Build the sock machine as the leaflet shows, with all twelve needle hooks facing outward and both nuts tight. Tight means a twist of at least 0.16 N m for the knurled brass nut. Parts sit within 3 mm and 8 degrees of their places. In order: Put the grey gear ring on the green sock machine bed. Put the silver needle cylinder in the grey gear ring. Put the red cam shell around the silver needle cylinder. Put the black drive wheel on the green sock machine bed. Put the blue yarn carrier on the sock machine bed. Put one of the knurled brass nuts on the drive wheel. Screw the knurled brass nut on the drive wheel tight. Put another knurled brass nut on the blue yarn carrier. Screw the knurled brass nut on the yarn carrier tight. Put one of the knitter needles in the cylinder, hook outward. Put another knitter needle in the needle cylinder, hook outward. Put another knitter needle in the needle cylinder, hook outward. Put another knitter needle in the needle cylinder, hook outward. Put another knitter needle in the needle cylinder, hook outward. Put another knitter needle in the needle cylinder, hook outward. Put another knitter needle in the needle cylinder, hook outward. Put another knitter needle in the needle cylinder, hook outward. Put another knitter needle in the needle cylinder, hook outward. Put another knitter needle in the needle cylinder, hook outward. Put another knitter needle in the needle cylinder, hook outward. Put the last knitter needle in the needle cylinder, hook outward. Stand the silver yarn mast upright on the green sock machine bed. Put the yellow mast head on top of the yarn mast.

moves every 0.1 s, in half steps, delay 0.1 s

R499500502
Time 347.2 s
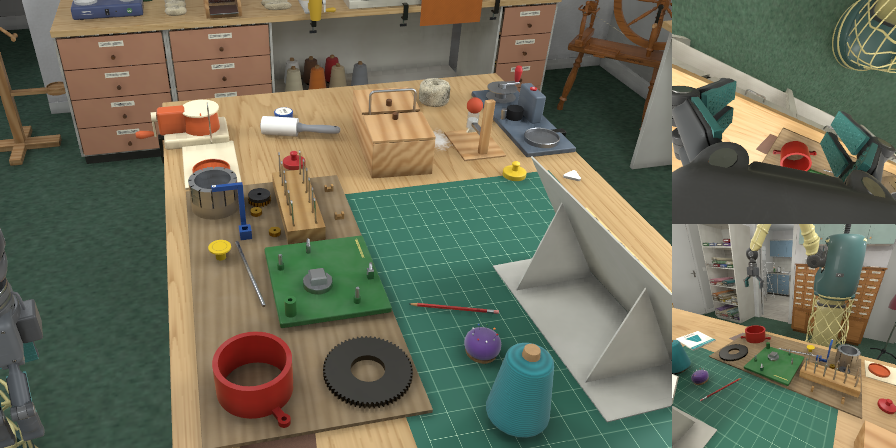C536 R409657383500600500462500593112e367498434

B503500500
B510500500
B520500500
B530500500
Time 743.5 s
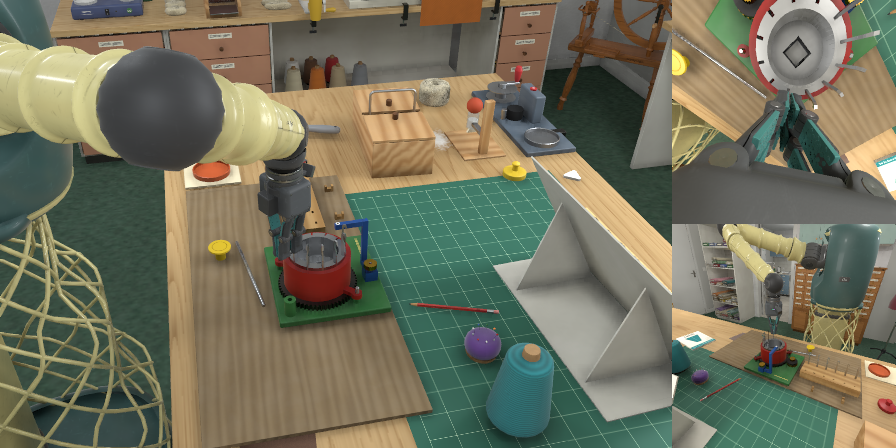C536 R481688498500600500568500426003e461570396

hold
R499498502
hold
hold
hold
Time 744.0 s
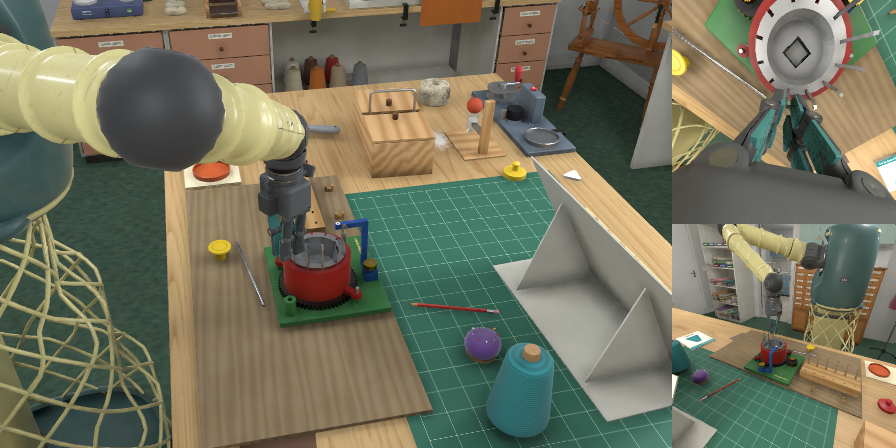C536 R481688498500600500568500426010e461569396

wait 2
R500486500
R500470500
R499454502
R499450504
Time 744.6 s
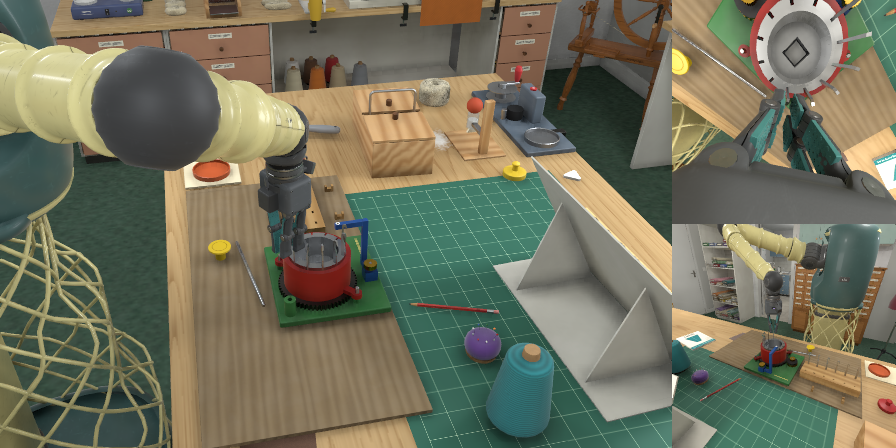C536 R481685498500600500568500426010e460569395

R500462516500508500500
R495478530499516502500e516484524
R493484547499526502500
R494482559500532500500
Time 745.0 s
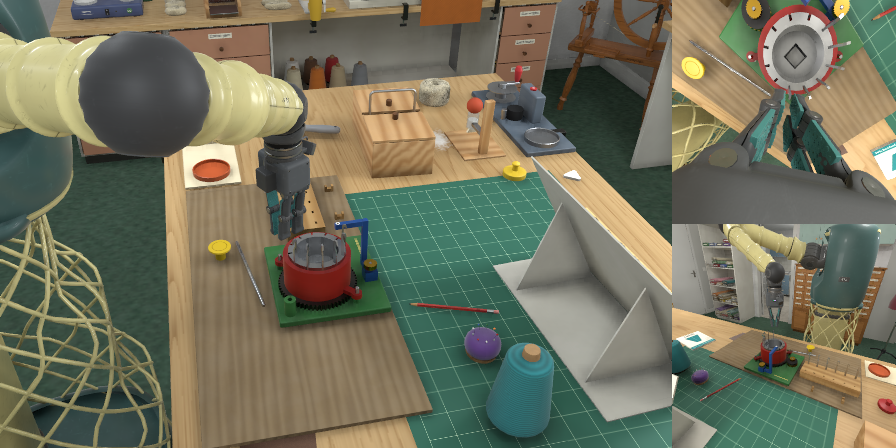C536 R480677501500600500563500422010e459565396

R493484563500534500500
R491490564500536500500e540476567
R493496566500536500500
R493500566500534500500
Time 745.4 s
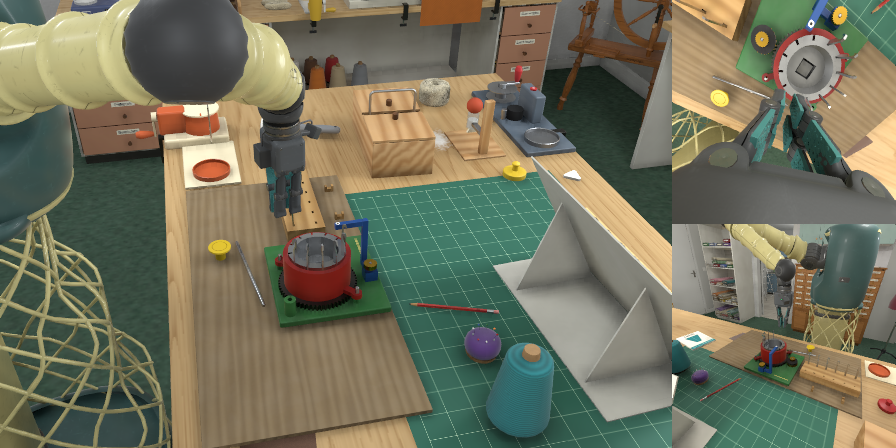C536 R479674514500600499542499409010e468558410

R493500566500534500500e536484571
R492500567503534500506
R492500567503536500500
R491500564500536500500
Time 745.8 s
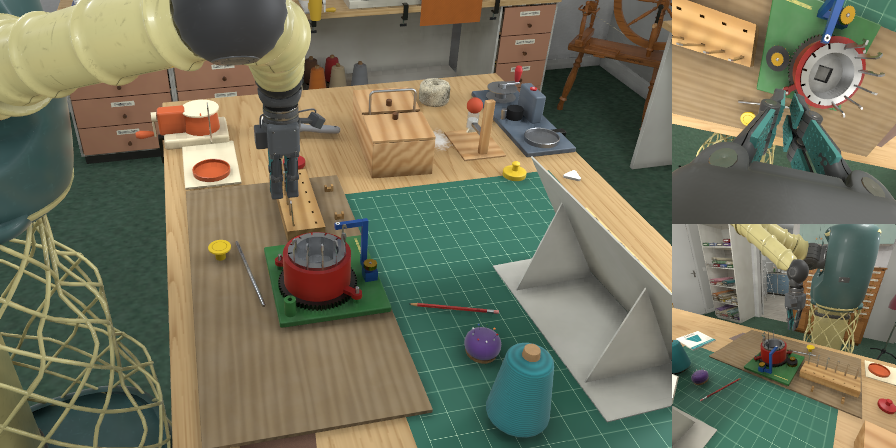C536 R478674530500600500513500401016e477553430

R491500564500534500500e526492571
R491500564501534498500
R491502564501534498500
R490502563502534501500e519496567
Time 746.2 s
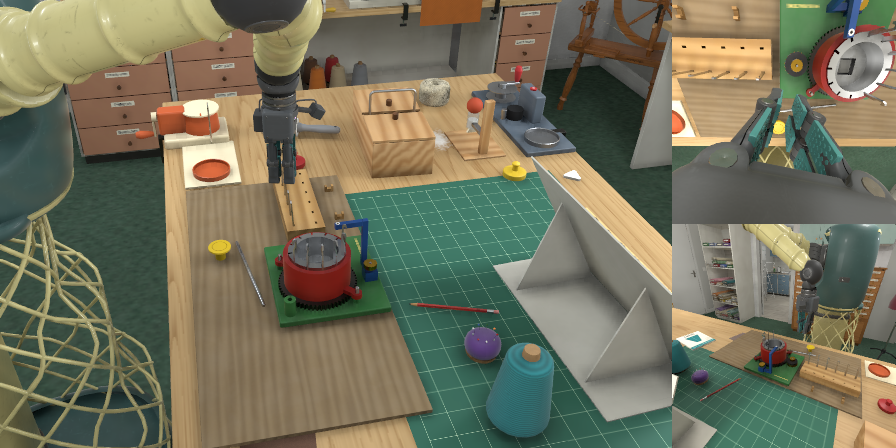C536 R476674544500600499487499401016e482550446

R491502564502536501500
R493504566501536498500e514498569
R493504566501534498500
R493502566500534500500
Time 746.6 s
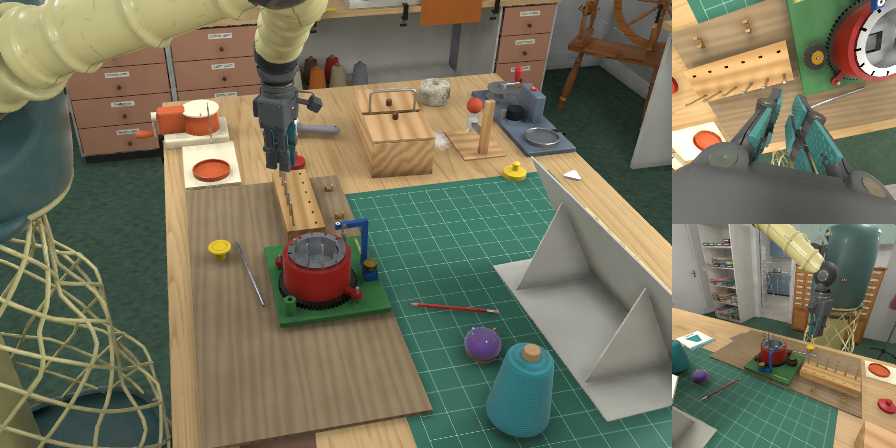C536 R474675558500600499461500408016e486550461

R491502564500534500500e509498569
R491504564500534500500
R493504566501536498500
R494504564501536498500e503500564
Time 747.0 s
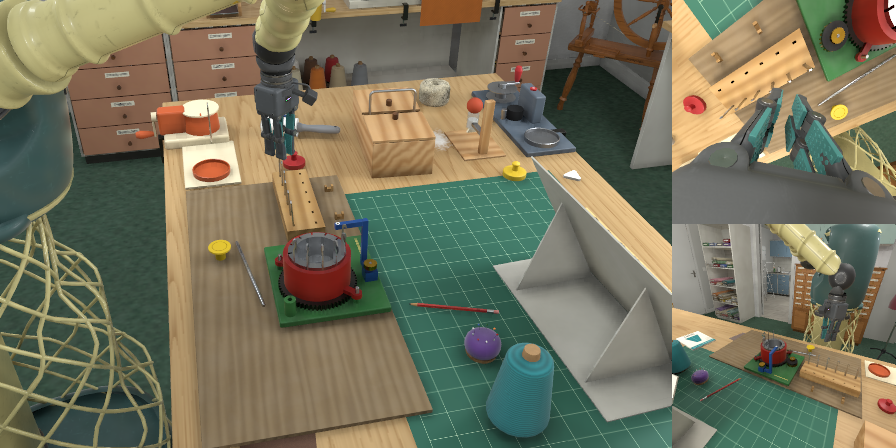C536 R473676570500600499441499419016e487549473

R491506564502534501500
R491508564502534501500
R493512563501534498500e499506568
R491514564501534498500
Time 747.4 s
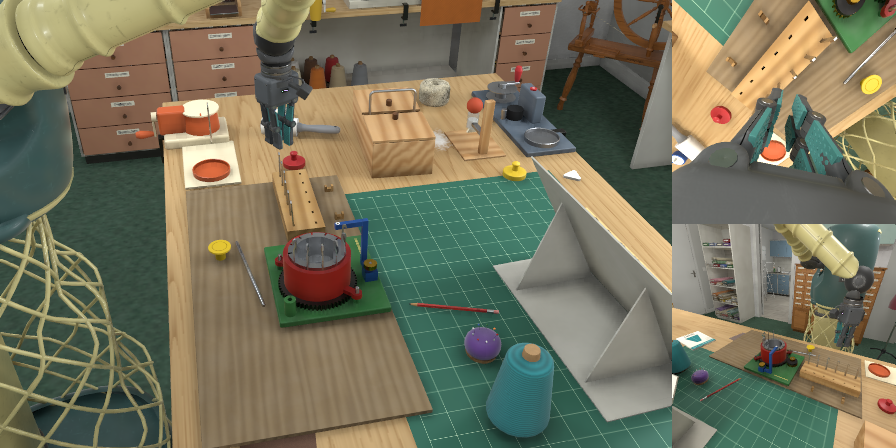C536 R472677584499600499422499437016e487550488

R491514564500536500500
R491514564500536500500e493510566
R491516564501534498500
R493520560501532498500
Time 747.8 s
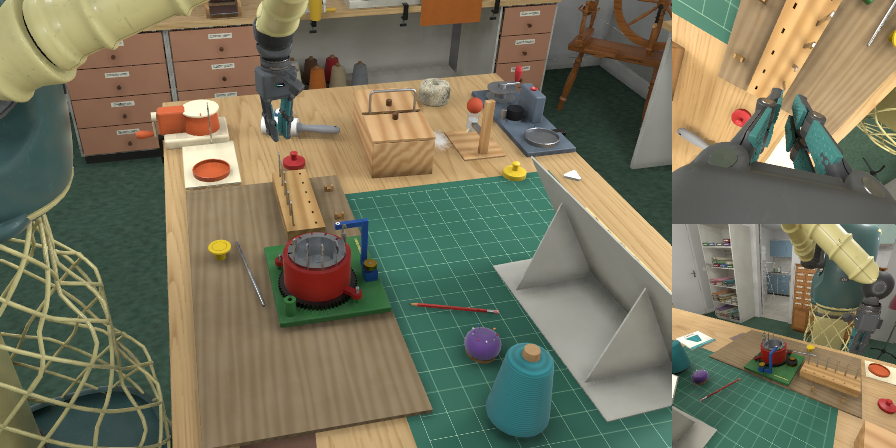C536 R470681600500600499407499463016e486552507

R494536546500526500500e496524553
R496552529500516500500
R499554513
R500542503503502500500
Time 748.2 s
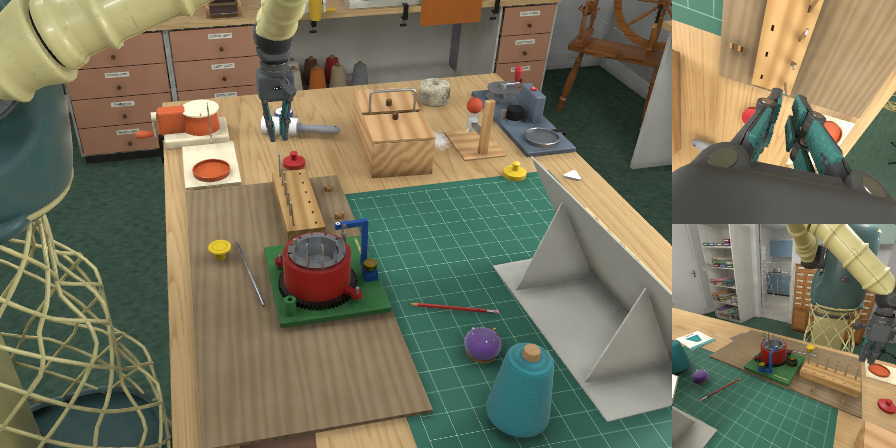C536 R469688608500600499402499478016e485557515

R497524500e505516504
hold
hold
hold
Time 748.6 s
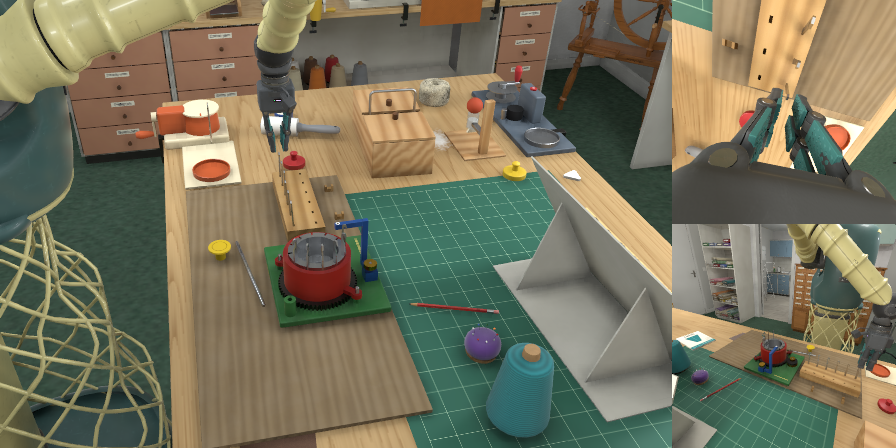C536 R469694609500600500402500479016e486560517

hold
R499510502
R496522502
R496530502e502520513
R499530502
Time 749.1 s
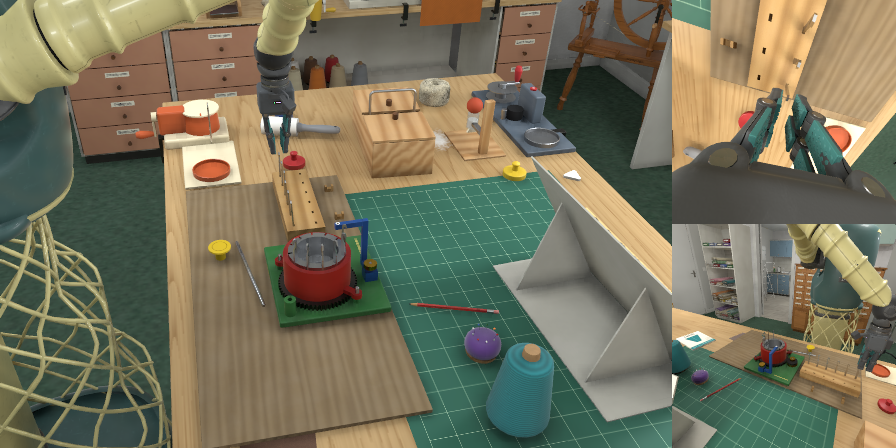C536 R468696609500600500402500479016e486561519

R500524500
R500516500
hold
R499502502
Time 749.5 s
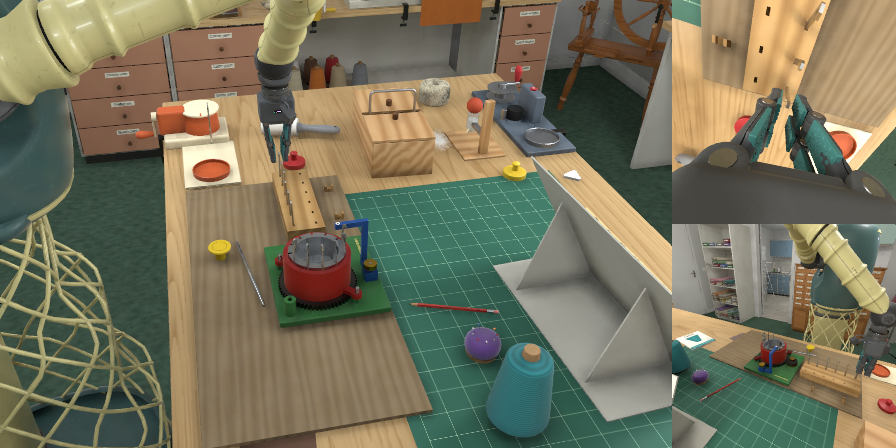C536 R468702609500600500402500479016e486564520

hold
hold
R500500500500500500484
hold
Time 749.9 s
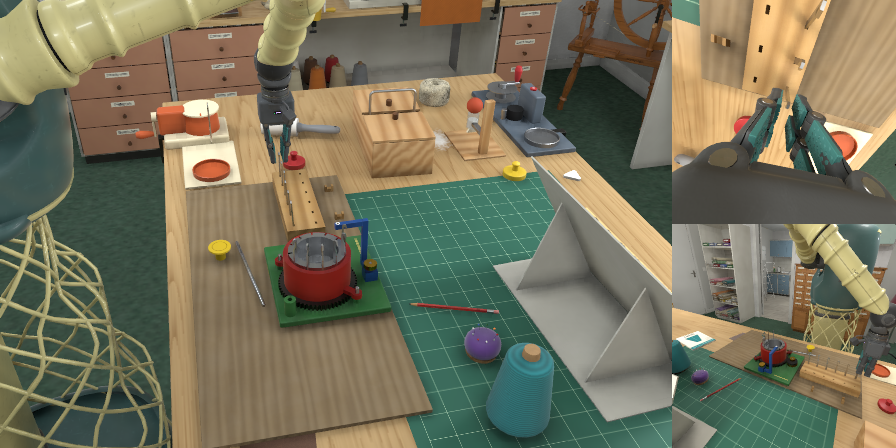C536 R468702609500600500402500479013e486565521

hold
hold
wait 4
R498478499e499488492
R498452499
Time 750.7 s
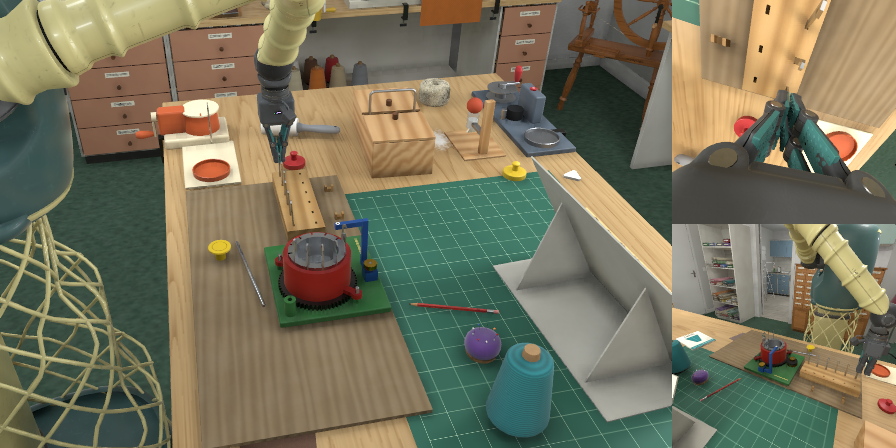C536 R468702609500600500402500479002e486564520

R499428502e494458476
R499414502e494454471
R500406500
R501408496e489450467
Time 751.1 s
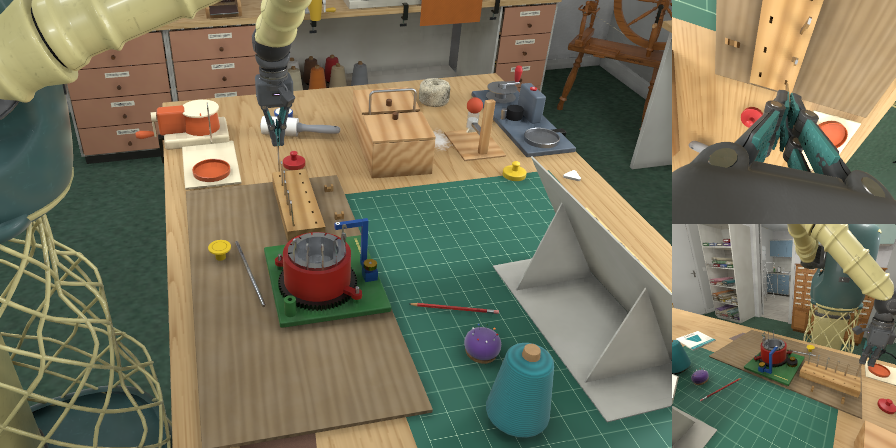C536 R468685609500600500402500479002e484553514

R501418487497496500500
R502432473500488500500e495466451
R504450453500478500500
R506466433499470502500e508486422
